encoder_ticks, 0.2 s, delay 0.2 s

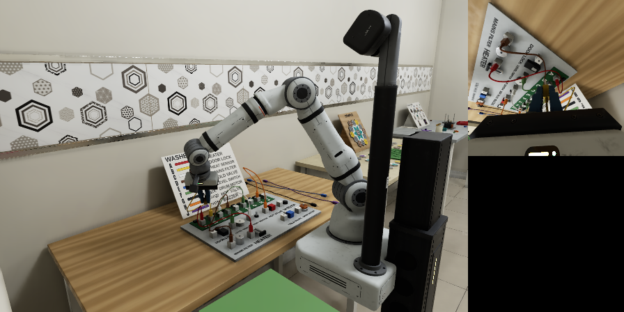R joints -53 25 99 -28 64 114, 448 354 993, 29 -31 -91, 73 68 -1, 12. Torso joints 455. Base. Camera -384 958 1415, 72 -65 -25, -68 -73 -3
1450,2336,3170,1732,2773,3342,12,455,0,0,2048

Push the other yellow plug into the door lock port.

1394,2414,3259,1542,2737,3552,0,455,0,0,2048
